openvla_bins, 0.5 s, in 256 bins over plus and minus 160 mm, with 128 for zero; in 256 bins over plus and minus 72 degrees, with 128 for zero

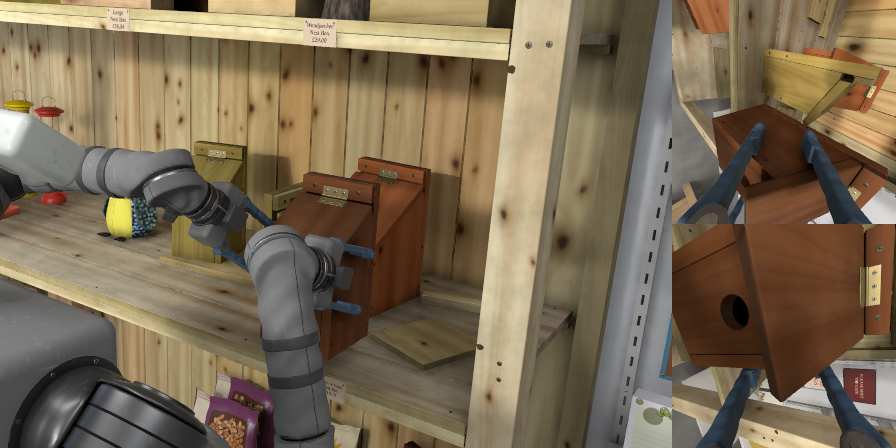R 33 91 1166, 42 16 89, 24 -97 6, 75. L -115 50 1247, 53 47 71, 37 -88 31, 58. Camera 1599, 5 -96 -27

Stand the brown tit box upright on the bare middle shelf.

47 126 152 130 132 128 155 48 124 159 131 129 129 119
